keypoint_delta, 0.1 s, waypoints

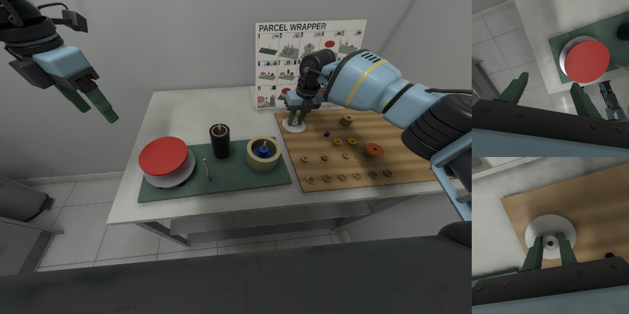R 229 418 467, 0 100 0, 100 0 9, 27. L -303 219 281, 0 100 0, 92 0 -40, 76. Base. Head -5 54. Camera 442, 0 81 58, 100 0 0

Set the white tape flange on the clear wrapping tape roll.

R497456495507501501494501500 L500500499501499501501500501 B500500500 E500498
